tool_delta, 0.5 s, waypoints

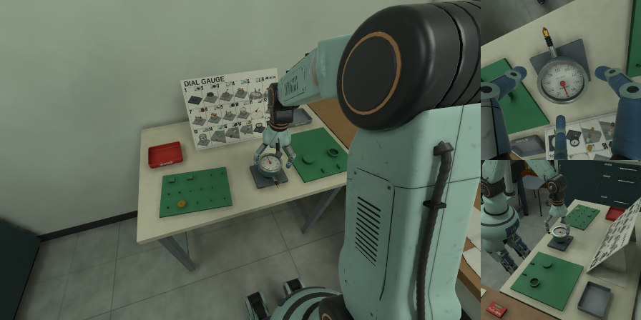R 118 533 461, 0 100 0, -83 0 56, 111, tips 0 -64 147, 55 32 147, -55 32 147. Base. Head -17 50. Camera 649, 0 77 64, 100 0 0

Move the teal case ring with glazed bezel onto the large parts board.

R500504546500500500501t500500500i500500500m500500500 B500500500
